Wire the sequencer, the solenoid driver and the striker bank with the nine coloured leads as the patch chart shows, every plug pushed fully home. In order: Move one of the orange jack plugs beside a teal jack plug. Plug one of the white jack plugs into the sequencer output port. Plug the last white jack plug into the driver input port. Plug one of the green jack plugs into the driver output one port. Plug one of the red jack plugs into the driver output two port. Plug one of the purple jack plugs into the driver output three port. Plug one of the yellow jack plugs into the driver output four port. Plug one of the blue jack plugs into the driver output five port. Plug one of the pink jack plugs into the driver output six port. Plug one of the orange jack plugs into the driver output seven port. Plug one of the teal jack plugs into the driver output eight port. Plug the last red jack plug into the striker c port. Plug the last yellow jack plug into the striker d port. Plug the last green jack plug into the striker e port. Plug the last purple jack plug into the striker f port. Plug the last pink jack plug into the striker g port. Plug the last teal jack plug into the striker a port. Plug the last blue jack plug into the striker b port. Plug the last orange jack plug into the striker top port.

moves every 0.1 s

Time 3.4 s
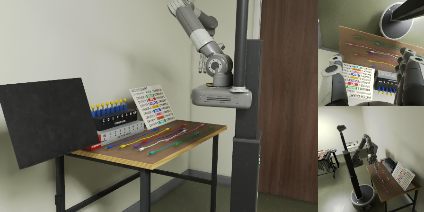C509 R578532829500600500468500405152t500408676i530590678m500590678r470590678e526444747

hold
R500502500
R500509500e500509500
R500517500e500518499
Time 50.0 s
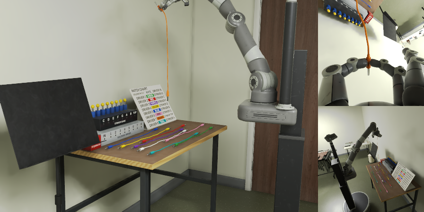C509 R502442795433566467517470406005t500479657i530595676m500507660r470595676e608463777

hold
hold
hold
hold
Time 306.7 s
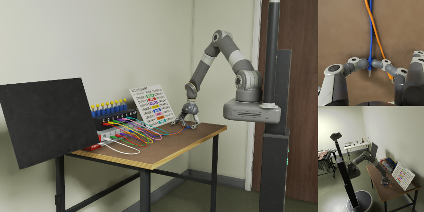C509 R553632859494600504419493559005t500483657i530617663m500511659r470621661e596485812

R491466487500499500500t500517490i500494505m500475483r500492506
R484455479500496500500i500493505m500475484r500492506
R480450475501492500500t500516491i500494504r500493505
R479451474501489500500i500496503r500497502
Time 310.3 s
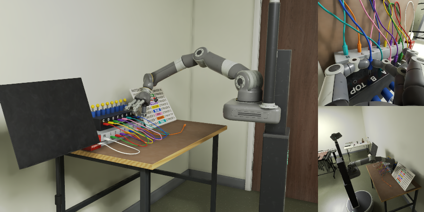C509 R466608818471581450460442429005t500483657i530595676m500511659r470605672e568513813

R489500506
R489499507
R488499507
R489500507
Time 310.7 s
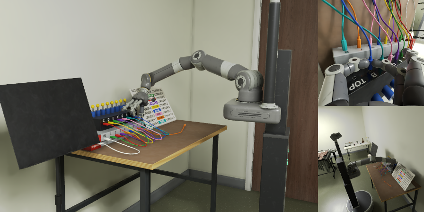C509 R462608820471581450460442430005t500483657i530595676m500511659r470605672e564517812

R489499507
R491499505
hold
R495499504
hold
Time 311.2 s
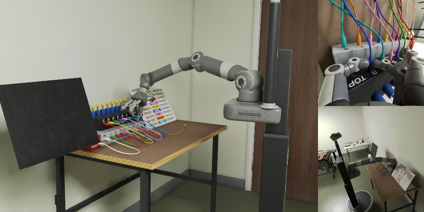C509 R461609821471581450459442430005t500484657i530595676m500511660r470605672e562520811

hold
R499499502t500508496m500486492r500501499
R502499500t500501500m500499500r500501500
R502499499t500499500m500501500
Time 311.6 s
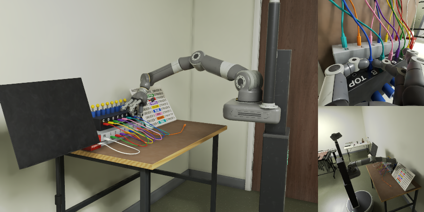C509 R461608821470581450460442429006t500483657i530595676m500512660r470603673e563518812

R501499499t500497499m500502499r500502499
Rt500496499m500503499
R501498500t500492501i500508496m500509499r500506496
R504492504t500492500i500519490r500511492
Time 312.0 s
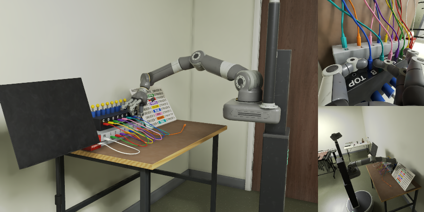C509 R462608821471581450460442429018t500477657i530599674m500518660r470608670e564518812

R509486510500501499500t500496501i500520488r500513490
R522482519503504498500i500516489r500513490
R535482527505508496500i500510492r500509492
R543485532507514493500i500509493r500506495
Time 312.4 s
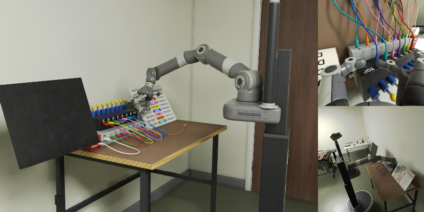C509 R473600831470585457450448431025t500475658i530619661m500523660r470622659e571508813

R545490534509519491500i500506495r500503497
R546494533509521490500i500504497
R547497533508521489500
R548502533507520489500i500502498r500501499
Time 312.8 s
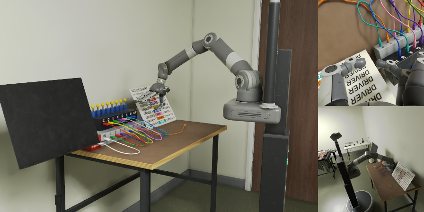C509 R494599846473594478424465446025t500475658i530624658m500523660r470624657e582490810

R548506531506520489500
R549509530506521488500
R549511528505521488500
R549515526504521488500
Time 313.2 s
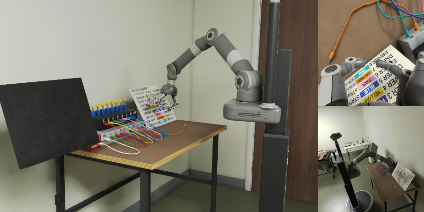C509 R516603860484598492406483472025t500475658i530625657m500523660r470624657e586483806

R549519525504521489500
R548522524503522492500
R547524523502522496500
R546526521501522498500
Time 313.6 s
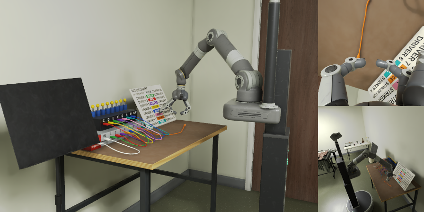C509 R538613870493600499400493505025t500475658i530625657m500523660r470624657e587483807

R540524518501520499500
R525518511501512500500
R511510505501504500500
R503504501
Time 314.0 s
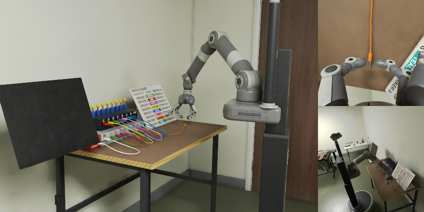C509 R547620875493600501403493521025t500475658i530625657m500523660r470624657e590486810

hold
R500500500
hold
R500501500
R500508502500501500500
R500516504
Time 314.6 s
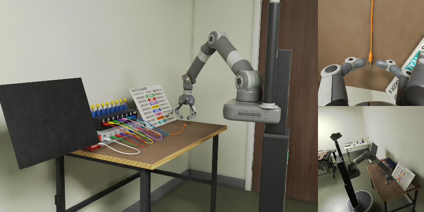C509 R547622875493600501403493521025t500475658i530625657m500523660r470624657e589487811

R500522504500501500500
R500522504
R500520502
R500515501t500504500m500496501
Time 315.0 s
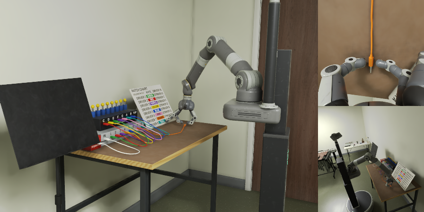C509 R547631877493600501403493522025t500475658i530625657m500523660r470624657e588494814

R500511500t500505500
R500507500t500505500m500495500
R500503500t500504500m500495500
Rm500495500
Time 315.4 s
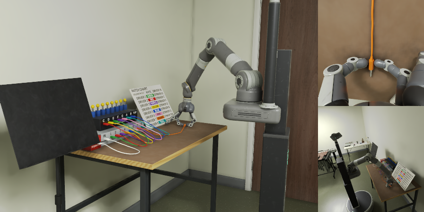C509 R547634877493600501403493522015t500480658i530625657m500518660r470624657e587496815

Rt500503500m500495500
Rm500495500
Rt500503501m500499500
R500500499t500504497i500497503m500490494r500497503
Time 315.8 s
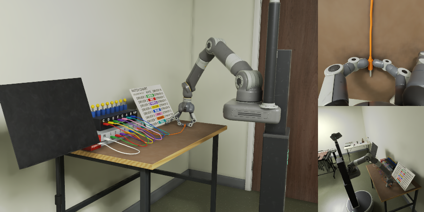C509 R547634877493600501403493522009t500482658i530625657m500514661r470624657e587496815

R500493498t500510493i500493506m500480487r500493506
R498482494t500515490i500493506m500473481
R493466485i500492506m500475483r500492506
R487455476500498501500t500516491i500492506m500474483r500492506
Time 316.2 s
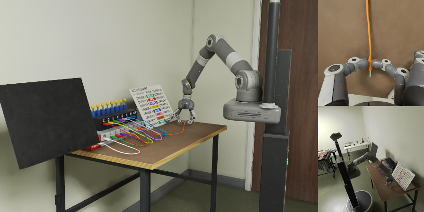C509 R546626874493600502403493522005t500483656i530618663m500511659r470617663e588489811

R481451472500495502500i500492506r500492506
R479452471500492503500i500492505r500492505
R478454472500490504500i500492505r500492505
R476455472500488505500t500516490i500492505r500492505
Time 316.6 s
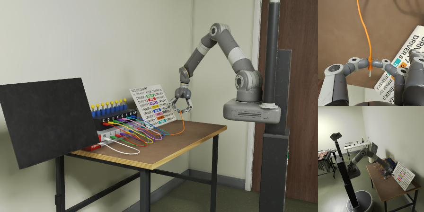C509 R537605861488599502401488511005t500483657i530607670m500511659r470607670e591474799

R475455472499487505500i500492505r500492505
R473456471499486506500i500493504r500492504
R471458471499486507500
R469460471498485507500
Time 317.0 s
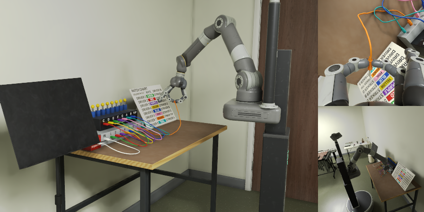C509 R525586849479598499403479490005t500483657i530599675m500511659r470598675e596464789

R466463471497484507500r500496501
R463467472497482507500
R461476472497480508500
R460486473496479509500
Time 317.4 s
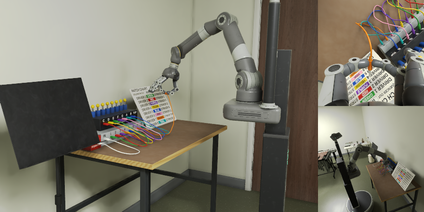C509 R509572835470595489412468465005t500483657i530599675m500511659r470594676e597462787

R461502478495478509500
R463517482494478509500
R466532486493478508500
R469543490493479508500
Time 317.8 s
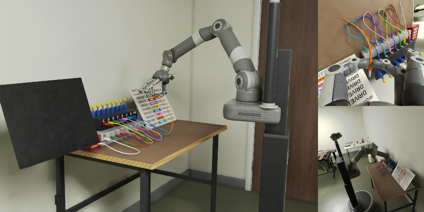C509 R493578826466589470433455442005t500483657i530599675m500511659r470594676e591474799

R472549494494480507500
R475550496494482506500
R477548499495486505500
R479544502496490504500
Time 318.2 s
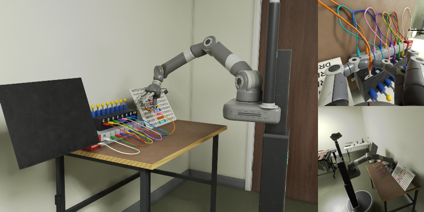C509 R481599824470583453455444431005t500483657i530599675m500511659r470594676e580499814

R483531504498494502500
R488517504
R495506502
hold
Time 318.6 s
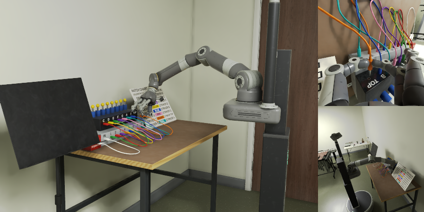C509 R476608825471581449460442430005t500483657i530599675m500511659r470594676e573511816

hold
hold
R498500501
R496501503
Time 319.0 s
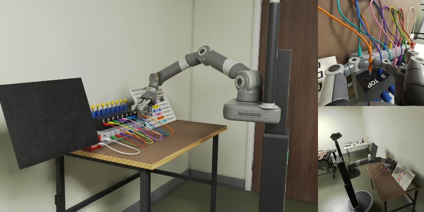C509 R476608826471581450459442430005t500483657i530599675m500511659r470594676e573510816

R494502504
R492501505
R490499505
R489499505
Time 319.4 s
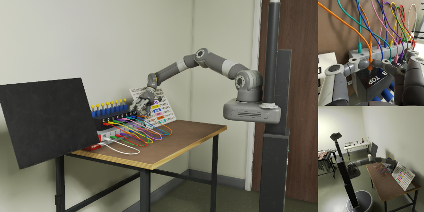C509 R472609828471581450459442430005t500483657i530599675m500511659r470594676e570514815

R489499506
R489500506
R488500506
R489499507
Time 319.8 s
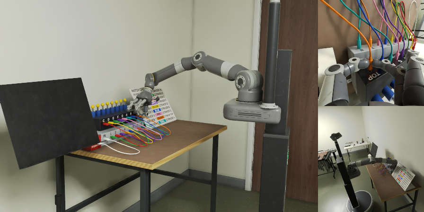C509 R469609830471581449459442430005t500483657i530599675m500511659r470594676e566519814

R489499506
R491499505
hold
hold
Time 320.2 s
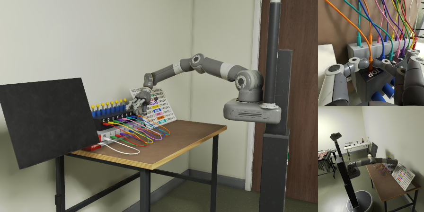C509 R467609831471581449459442430005t500483657i530599675m500511659r470594676e564522813

hold
R498499502t500508496m500486492
R502499500t500500501m500499500
R502499500t500498500m500501500
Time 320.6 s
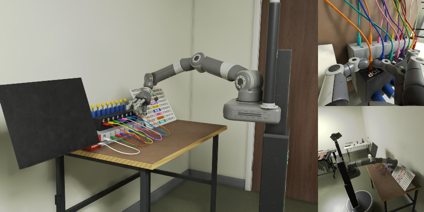C509 R467608831470581450459442430006t500483657i530599675m500512660r470594676e565520814

Rt500497499m500502499
Rt500496499m500502499
R501498500t500492500i500507496m500509499r500509496
R503492503i500515491m500509500r500519490
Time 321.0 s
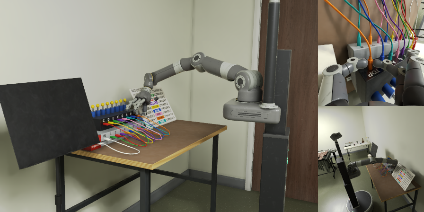C509 R467608831471581450459442430014t500478657i530600674m500516660r470596675e565520813

R507486506t500497501i500520487
R514479500501500499500m500503501r500516490
R521474490503500498500t500498501i500510492m500503501r500513490
R526469480506500497500t500490501i500506494m500511500r500511491e529446495
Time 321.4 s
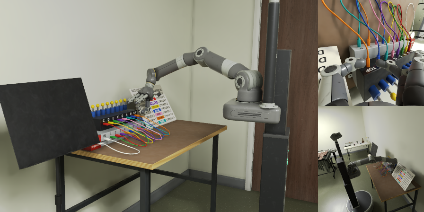C509 R473600830472583452459444428025t500475658i530619662m500523660r470617663e571509813

R528468471508500495500t500487503i500505496m500513503
R528469466509500494500r500504497
R527470462510500493500
R526471461512499492500i500505496m500502500
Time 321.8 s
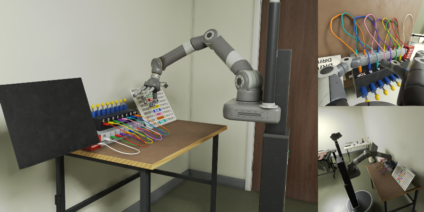C509 R485586816478591464454458422049t500463660i530622660m500535663r470625657e582482803

R526471461512499492500
R524473464512500492500i500502498
R522475468512500492500
R517480477509499493500
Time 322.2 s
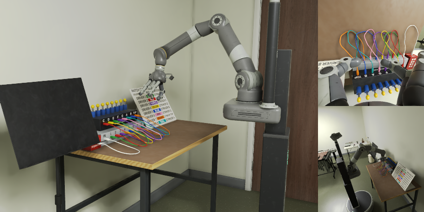C509 R497575801488598482451479416051t500462661i530624657m500536663r470624657e588463783

R511487485505499495500
R504494493502500497500
R501498498
hold
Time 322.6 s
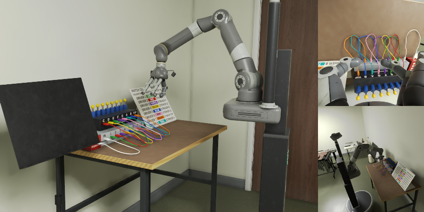C509 R500571797492599487450485415051t500462661i530624657m500536663r470624657e589459777

hold
hold
hold
hold
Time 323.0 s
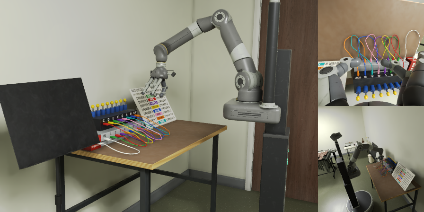C509 R500571797492599487450485415051t500462661i530624657m500536663r470624657e589459777

hold
hold
hold
hold
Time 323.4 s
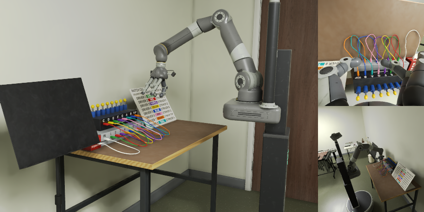C509 R500571797492599487450485415051t500462661i530624657m500536663r470624657e589459777

done
